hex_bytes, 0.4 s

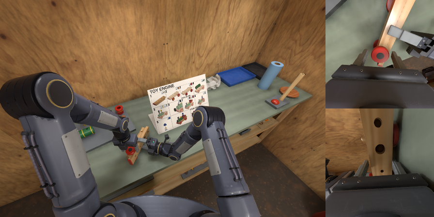R -138 722 408, -93 17 33, 16 98 -6, 66. L -176 685 349, 7 100 -2, 99 -7 -9, 70. Base. Camera 770, 0 72 69, 100 0 0

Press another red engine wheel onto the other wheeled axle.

8008008008008008006707FA7FA76F8008008005D9800800800
